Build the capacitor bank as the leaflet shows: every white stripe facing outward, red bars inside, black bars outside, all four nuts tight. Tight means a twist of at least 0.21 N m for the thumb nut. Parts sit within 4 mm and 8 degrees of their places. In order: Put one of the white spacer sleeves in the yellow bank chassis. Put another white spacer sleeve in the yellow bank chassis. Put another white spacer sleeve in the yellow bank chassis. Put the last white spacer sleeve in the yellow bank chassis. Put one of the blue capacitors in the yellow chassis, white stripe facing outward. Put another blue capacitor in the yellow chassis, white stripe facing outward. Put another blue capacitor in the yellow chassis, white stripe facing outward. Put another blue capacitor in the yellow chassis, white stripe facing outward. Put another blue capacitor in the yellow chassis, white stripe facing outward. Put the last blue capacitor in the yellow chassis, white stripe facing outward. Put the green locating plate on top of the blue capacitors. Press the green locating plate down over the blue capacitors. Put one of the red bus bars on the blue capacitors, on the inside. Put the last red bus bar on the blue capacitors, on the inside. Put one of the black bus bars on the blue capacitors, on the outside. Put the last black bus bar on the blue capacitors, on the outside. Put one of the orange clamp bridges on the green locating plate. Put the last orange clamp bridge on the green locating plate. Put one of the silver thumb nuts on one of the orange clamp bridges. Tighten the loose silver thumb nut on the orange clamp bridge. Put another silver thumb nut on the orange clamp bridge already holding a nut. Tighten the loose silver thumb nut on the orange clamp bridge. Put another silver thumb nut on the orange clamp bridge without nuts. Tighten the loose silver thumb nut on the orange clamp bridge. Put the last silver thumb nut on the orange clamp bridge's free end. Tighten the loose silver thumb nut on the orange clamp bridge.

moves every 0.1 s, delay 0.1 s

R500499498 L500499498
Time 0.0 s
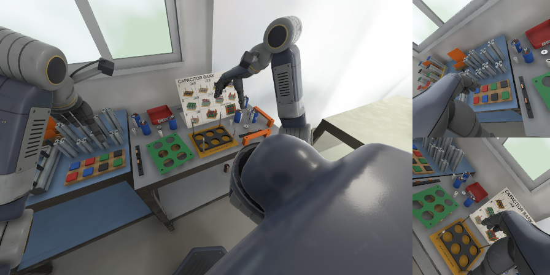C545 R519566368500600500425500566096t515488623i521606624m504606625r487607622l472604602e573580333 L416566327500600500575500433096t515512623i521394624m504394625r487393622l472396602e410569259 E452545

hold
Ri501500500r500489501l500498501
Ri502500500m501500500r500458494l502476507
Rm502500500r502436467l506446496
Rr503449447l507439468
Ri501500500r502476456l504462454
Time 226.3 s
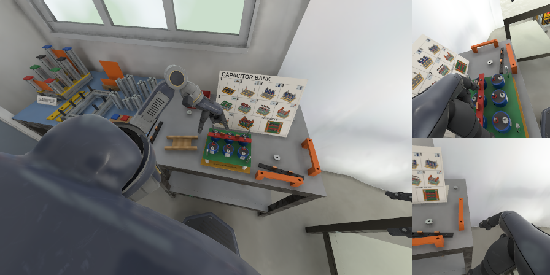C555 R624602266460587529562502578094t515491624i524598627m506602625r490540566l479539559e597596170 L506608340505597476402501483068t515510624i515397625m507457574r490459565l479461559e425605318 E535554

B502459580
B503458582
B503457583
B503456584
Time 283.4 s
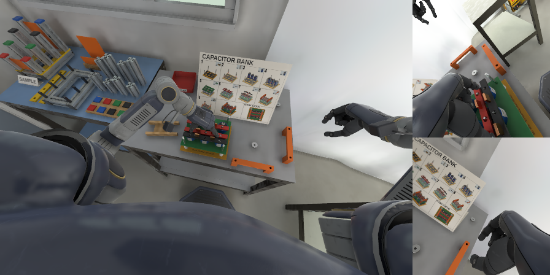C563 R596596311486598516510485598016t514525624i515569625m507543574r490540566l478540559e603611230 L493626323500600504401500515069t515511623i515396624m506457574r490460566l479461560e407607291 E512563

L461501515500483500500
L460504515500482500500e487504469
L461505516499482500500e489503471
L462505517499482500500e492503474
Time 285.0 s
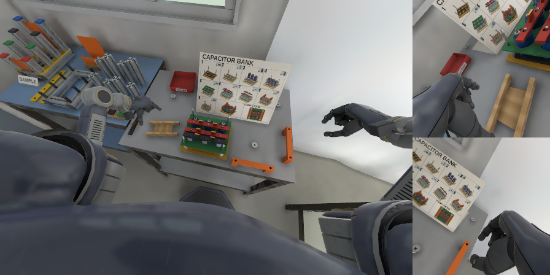C563 R597596311486598516510485598016t514525624i515569625m507543574r490540566l478540559e603611231 L426639352500600500441500419069t515511623i515396624m506457574r490460566l479461560e402613260 E512563

L461515516501481500500e500501501
L461515515501482501500e500501502
L462515514500483501500e500500504
L467513513500485500500e500499505
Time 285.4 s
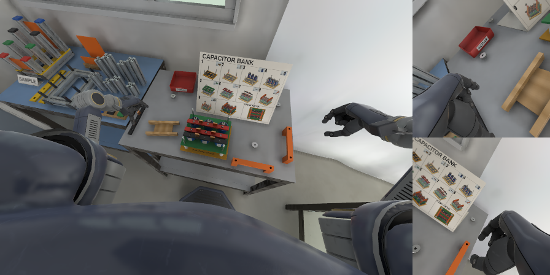C563 R597595311486598516510485598016t514525624i515569625m507543574r490540566l478540559e603611231 L409646359500600500465500406069t515511623i515396624m506457574r490460566l479461560e402613261 E512563

L474511510500488500500
L484506506501492500500
hold
hold
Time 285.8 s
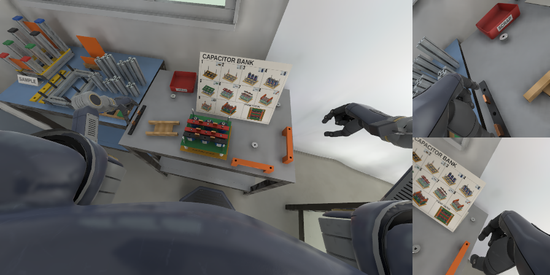C563 R597595311486598516510485598016t514525624i515569625m507543574r490540566l478540559e603611230 L399650363501600500480500402069t515511623i515396624m506457574r490460566l479461560e402613262 E512563

hold
hold
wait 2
L501499499
hold
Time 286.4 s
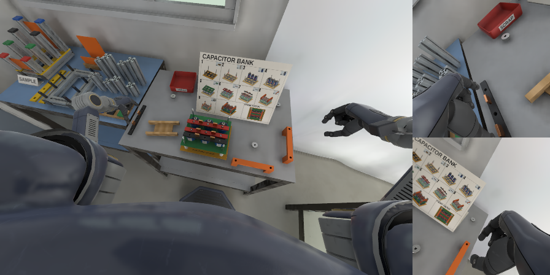C563 R597595311486598516510485598016t514525624i515569625m507543574r490540566l478540559e603611231 L400650363500600500480501402069t515511623i515396624m506457574r490460566l479461560e402613262 E512563

hold
L500508499
L500516499
L500518499
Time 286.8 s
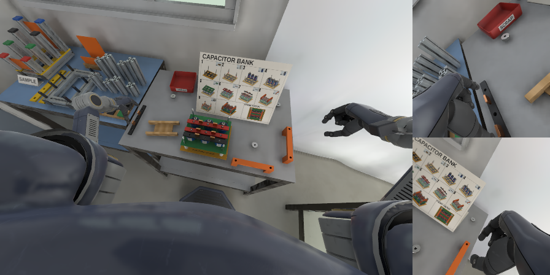C563 R597595311486598516510485598016t514525624i515569625m507543574r490540566l478540559e603611231 L400652363500600500480500402069t515511623i515396624m506457574r490460566l479461560e403614262 E512563

L500515499
L501508499
hold
L500500499
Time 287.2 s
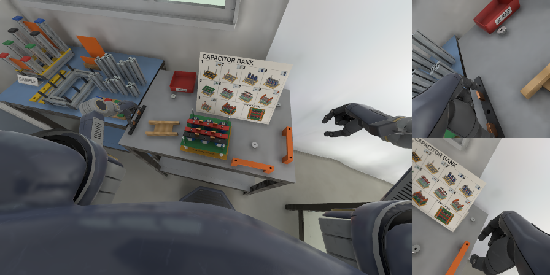C563 R597595311486598516510485598016t514525624i515569625m507543574r490540566l478540559e603611231 L400658363500600500480500402069t515511623i515396624m506457574r490460566l479461560e405615262 E512563

hold
Lt500493501i500504501
L500499499t500492501
Li500506501
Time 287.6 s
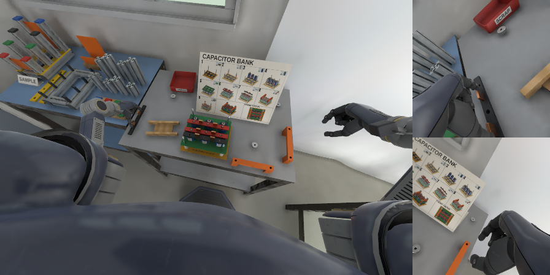C563 R597595311486598516510485598016t514525624i515569625m507543574r490540566l478540559e603611231 L400658363500600500480500402063t515506624i515399625m506457574r490460566l479461560e405615262 E512563

Lt499500500i500506500
Lt500496501i500504501
Lt500486502i500511502m500500498r500499498l500499498
Lt501475502i500519503m500500497r500500497l501500497
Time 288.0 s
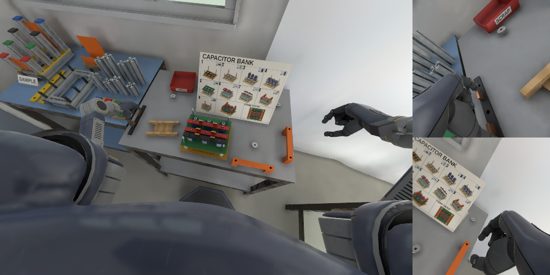C563 R597595311486598516510485598016t514525624i515569625m507543574r490540566l478540559e603611231 L400658363500600500480500402060t515504625i515402626m506457574r490460566l479461559e405615262 E512563

Lt501473501i500524502m500500497
Lm500500497r500500497l501500497
Li501524502m500500497r500500497
Lm500500497l500500497
L500497499m500500497r499500497l500500498
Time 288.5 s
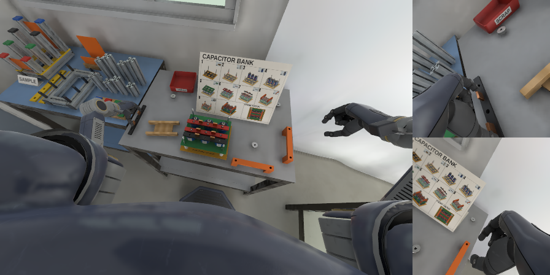C563 R597596311486598516510485598016t514525624i515569625m507543574r490540566l478540559e603611231 L400658363500600500480500402058t515502625i515403626m506456569r491460561l479461555e405615262 E512563

L500489499
L503479498500502500500m500500497r500499497l500499498
L515472496500507500500e490492502
L528468494500512500500m500500497r500499498l500499498e490491503
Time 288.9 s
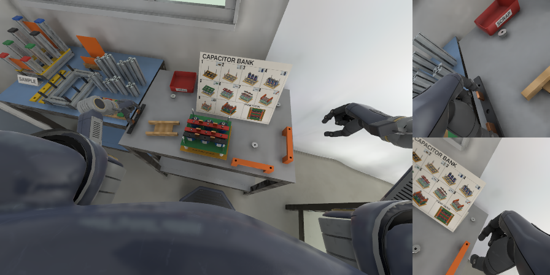C563 R597595311486598516510485598016t514525624i515569625m507543574r490540566l478540559e604611230 L401652362500600500478500403058t515502625i515403626m506456566r490460559l479460553e403613262 E512563

L536468493500516500500e491491506
L540469493500518500500e492491509
L541470493500518500500m500499499r500499499l500499499e492491512
L541470492500518500500e492490514
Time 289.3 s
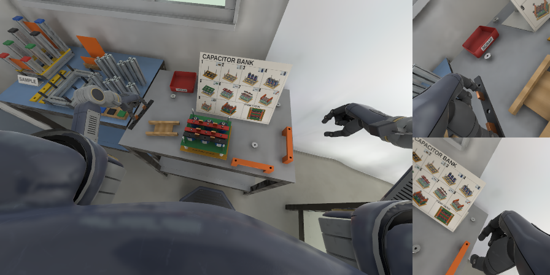C563 R597596311486598516510485598016t514525624i515569625m507543574r490540566l478540559e603611231 L417639360500600500455500411058t515502625i515403626m506456564r490459557l479459552e399610265 E512563

L541470491500519500500e492489516
L542470490500519499500r499499499e492488519
L543470491500518499500
L543471492500518500500
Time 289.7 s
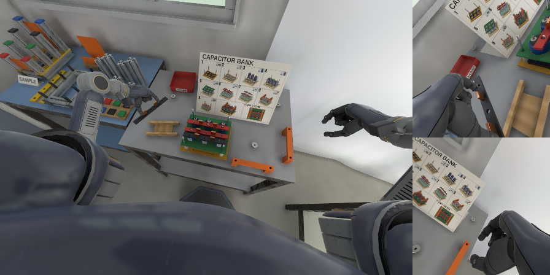C563 R597596311486598516510485598016t514525624i515569625m507543574r490540566l478540559e603611230 L435626357500600501432500427058t515502625i515403626m506455563r490458556l478459551e396605273 E512563

L542476491499518500500
L541483491499518499500
L541492491500518499500e504492523
L540499491500518499500e507495522
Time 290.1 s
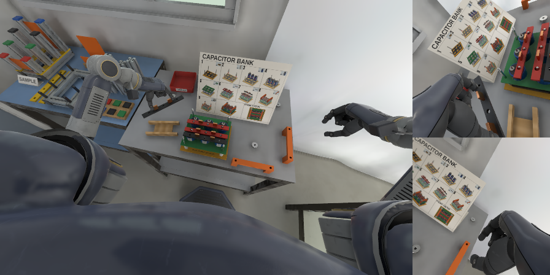C563 R597596311486598516510485598016t514525624i515569625m507543574r490540566l478540559e603611230 L454618354500600500415500448058t515502625i515403626m506455563r490458556l478459551e396600284 E512563

L540505491500518499500e510498521
L540509491500519500500
L541510492500519500500
L541509493501518499500
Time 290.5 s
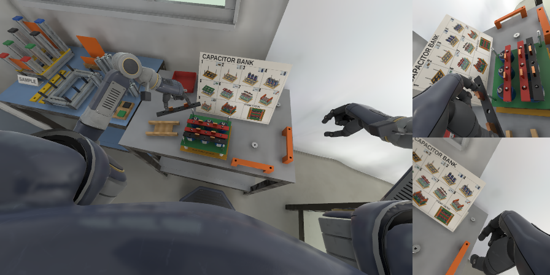C563 R597596311486598516510485598016t514525624i515569625m507543574r490540566l478540559e603611230 L471621350500600500403500474058t515502625i515403626m506455563r490458556l478459551e401600294 E512563

L541509493501518499500
L541509492500518500500e520496525
L540509492500517500500e521494525
L537509492500517499500e523496523
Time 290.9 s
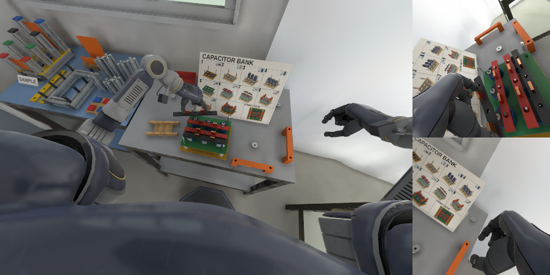C563 R596596311486598516510485598016t514525624i515569625m507543574r490540566l478540559e603611230 L492626347500600500400500504058t515502625i515403626m506455563r490458556l478459551e410598305 E512563

L530507493500514499500e521497518
L522504495501510500500
L511502497501505500500
hold
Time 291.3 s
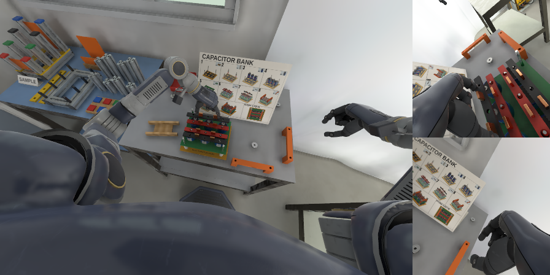C563 R596596311486598516510485598016t514525624i515569625m507543574r490540566l478540559e603611230 L502628346500600500402500520058t515502625i515403626m506455563r490458556l478459551e417597311 E512563

L499499499500500499500
hold
L499499499
hold
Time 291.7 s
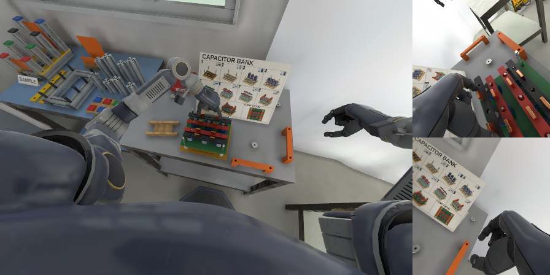C563 R596596311486598516510485598016t514525624i515569625m507543574r490540566l478540559e603611230 L502629346501600500402501520058t515502625i515403626m506455563r490458556l478459551e417598310 E512563

L499499499
hold
L498499499
L497499499
hold
